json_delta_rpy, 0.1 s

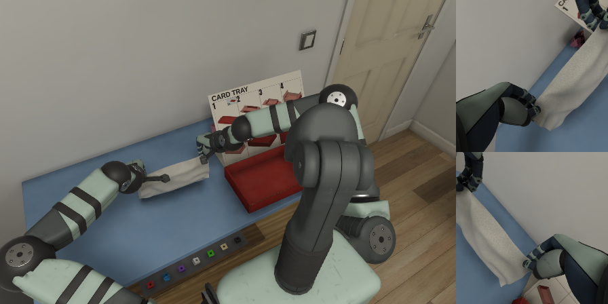R 565 -44 198, 15 12 -98, 98 11 16, 0, tips 13 37 102, 14 48 105, 3 45 104, -11 41 103. L 565 155 186, 16 -12 -98, -98 12 -17, 0, tips 15 -40 101, 18 -52 105, 3 -52 104, -11 -47 102. Base. Camera -87 206 911, 62 -33 -71, -47 -88 0

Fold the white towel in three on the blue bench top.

{"right": {"position": {"x": 0.6, "y": 0.0, "z": 10.7}, "rotation": {"roll": 0.1, "pitch": -0.1, "yaw": 0.2}}, "left": {"position": {"x": 0.9, "y": -0.1, "z": 9.7}, "rotation": {"roll": -0.3, "pitch": 0.0, "yaw": -0.1}}}
